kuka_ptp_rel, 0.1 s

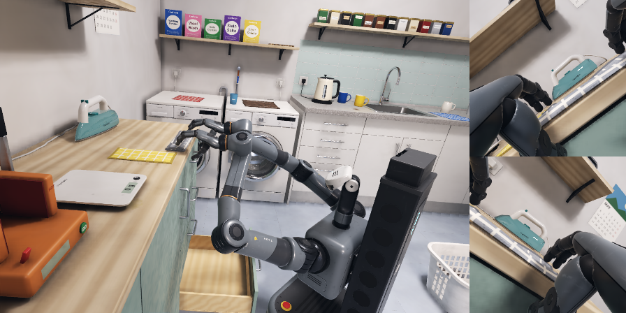R joints 119 16 -59 46 65 -40 34, 689 227 900, 56 45 -69, 54 44 72, 67, tips 17 5 123, 27 88 125, 6 89 125, -16 89 121. L joints 98 84 -54 108 35 -98 64, 573 360 903, 56 47 -68, -53 -43 -73, 67, tips 17 -5 124, 27 -88 125, 6 -89 125, -16 -89 121. Torso joints 63. Camera -252 971 1282, 63 -68 -36, -71 -70 9

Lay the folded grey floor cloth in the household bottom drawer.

R: PTP_REL {A1 -0.70, A2 0.60, A3 -0.19, A4 1.51, A5 -0.97, A6 0.01, A7 1.14}
R: GRIP(66.9)
L: PTP_REL {A1 -0.28, A2 0.39, A3 -0.24, A4 0.70, A5 0.05, A6 0.03, A7 0.60}
L: GRIP(67.4)
SET_torso({t1 -1.2})
